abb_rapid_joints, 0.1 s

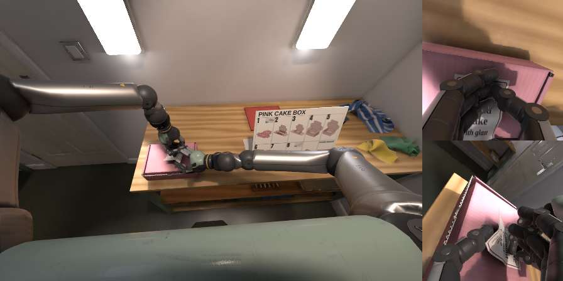R joints 50 38 -93 114 -4 -10 93, 430 129 938, 24 91 -35, 71 8 70, 18, tips 0 -8 145, 23 41 146, 0 28 144, -23 41 146. L joints 99 33 -117 102 -59 5 -105, 524 136 915, 2 -14 -99, 13 -98 14, 0, tips 0 5 144, 23 -1 145, 0 -8 146, -23 -2 144. Torso joints 785. Base. Head -4 54. Camera 128 -4 1502, 58 -4 -81, -7 -100 0
T_ROB_R: MoveAbsJ [50.4,37.6,-93.1,113.8,-3.7,-10.5,93.0], vmax, fine, tool0;
T_ROB_R: g_MoveTo 18.5;
T_ROB_R: Set_thumb [0.0,-8.2,144.5];
T_ROB_R: Set_index [23.0,40.9,146.4];
T_ROB_R: Set_middle [0.0,28.0,144.1];
T_ROB_R: Set_ring [-23.0,40.9,146.4];
T_ROB_L: MoveAbsJ [98.8,33.1,-117.1,101.8,-58.7,4.7,-104.7], vmax, fine, tool0;
T_ROB_L: g_MoveTo 0.0;
T_ROB_L: Set_thumb [0.0,4.7,144.0];
T_ROB_L: Set_index [23.0,-0.8,144.9];
T_ROB_L: Set_middle [0.0,-7.6,145.9];
T_ROB_L: Set_ring [-23.0,-2.4,144.5];
Set_torso [785.3];
Set_base [0.0,0.0,0.0];
Set_head [-3.9,53.9];

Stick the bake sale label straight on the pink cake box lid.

T_ROB_R: MoveAbsJ [48.8,39.6,-93.6,117.7,-2.6,-12.3,91.2], vmax, fine, tool0;
T_ROB_R: g_MoveTo 20.9;
T_ROB_R: Set_thumb [0.0,-6.3,144.7];
T_ROB_R: Set_index [23.0,40.5,146.3];
T_ROB_R: Set_middle [0.0,33.0,144.6];
T_ROB_R: Set_ring [-23.0,40.5,146.3];
T_ROB_L: MoveAbsJ [98.4,33.0,-117.3,101.4,-58.3,4.5,-105.0], vmax, fine, tool0;
T_ROB_L: g_MoveTo 0.3;
T_ROB_L: Set_thumb [0.0,-1.8,140.5];
T_ROB_L: Set_index [23.0,-1.4,144.9];
T_ROB_L: Set_middle [0.0,-1.6,144.6];
Set_base [0.0,0.1,0.0];
